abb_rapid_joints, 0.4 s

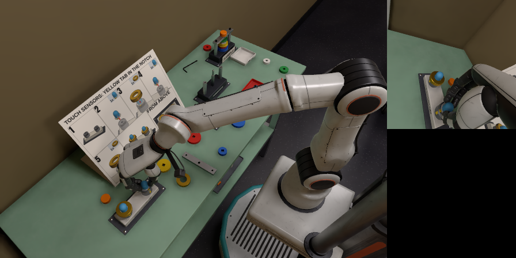R joints -33 0 114 5 35 -31, 499 346 932, 0 0 -100, 71 71 0, 16, tips 22 45 176, 34 82 178, 9 82 178, -14 59 84, -30 58 76. Torso joints 383. Camera 134 556 1749, 35 -47 -81, -82 -57 -2
MoveAbsJ [-33.3,0.1,114.3,5.2,34.7,-30.5], vmax, fine, tool0;
g_MoveTo 15.6;
Set_thumb [21.8,45.3,176.4];
Set_index [33.6,82.3,177.8];
Set_middle [9.1,82.0,177.9];
Set_ring [-13.8,59.1,84.1];
Set_little [-30.5,57.6,76.3];
Set_torso [383.3];

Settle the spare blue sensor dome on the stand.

MoveAbsJ [-33.3,0.1,114.2,5.3,34.8,-30.6], vmax, fine, tool0;
g_MoveTo 21.6;
Set_thumb [21.6,41.9,176.8];
Set_index [33.6,85.7,177.8];
Set_middle [9.2,85.3,177.9];
Set_ring [-14.8,59.8,82.6];
Set_little [-30.8,57.6,75.1];
